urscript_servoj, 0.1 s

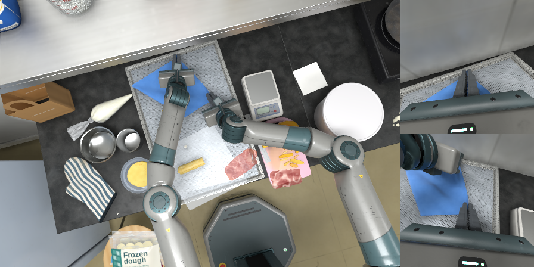R joints 76 8 -83 76 -142 71 65, 823 59 21, 67 10 -74, 14 -99 0, 4. L joints 80 12 -91 38 60 -30 -147, 1012 150 22, 80 -14 -59, -17 -99 0, 4. Torso joints 657. Camera 588 154 965, 10 -2 -99, -25 -97 -1
servoj([1.3304, 0.1337, -1.4454, 1.3280, -2.4836, 1.2408, 1.1366]) # right
rq_move(246) # right
servoj([1.3938, 0.2166, -1.5887, 0.6587, 1.0392, -0.5192, -2.5661]) # left
rq_move(247) # left
set_torso([0.657])

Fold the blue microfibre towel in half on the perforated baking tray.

servoj([1.3739, 0.1270, -1.4238, 1.3030, -2.4265, 1.2338, 1.0683]) # right
rq_move(247) # right
servoj([1.4519, 0.2608, -1.5970, 0.7268, 1.0889, -0.6286, -2.5587]) # left
set_torso([0.656])
